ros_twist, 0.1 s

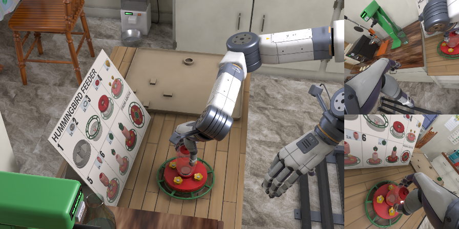R 590 -249 112, 2 1 -100, 13 -99 -1, 50, tips 15 13 124, 24 78 125, 6 79 125, -10 43 56, -22 41 51. L 456 47 272, 0 0 -100, -100 0 0, 96, tips 15 12 123, 21 -106 124, 4 -106 125, -13 -107 122, -28 -104 102. Base. Camera 958 630 1099, -26 -70 -66, -94 35 0

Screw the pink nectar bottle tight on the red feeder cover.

right_twist: {linear: {x: 0.000, y: 0.000, z: 0.000}, angular: {x: 0.00, y: 0.00, z: 0.00}}
right_gripper: {position: 0.035}
right_thumb: {thumb_x: 0.000, thumb_y: 0.000, thumb_z: 0.000}
right_index: {index_x: 0.000, index_y: 0.000, index_z: 0.000}
right_middle: {middle_x: 0.000, middle_y: 0.000, middle_z: 0.000}
right_ring: {ring_x: 0.000, ring_y: 0.000, ring_z: 0.000}
right_little: {little_x: 0.000, little_y: 0.000, little_z: 0.000}
left_twist: {linear: {x: 0.000, y: 0.000, z: 0.000}, angular: {x: 0.00, y: 0.00, z: 0.00}}
left_gripper: {position: 0.096}
left_thumb: {thumb_x: 0.000, thumb_y: 0.000, thumb_z: 0.000}
left_index: {index_x: 0.000, index_y: 0.000, index_z: 0.000}
left_middle: {middle_x: 0.000, middle_y: 0.000, middle_z: 0.000}
left_ring: {ring_x: 0.000, ring_y: 0.000, ring_z: 0.000}
left_little: {little_x: 0.000, little_y: 0.000, little_z: 0.000}
cmd_vel: {linear: {x: 0.000, y: 0.000}, angular: {z: 0.00}}
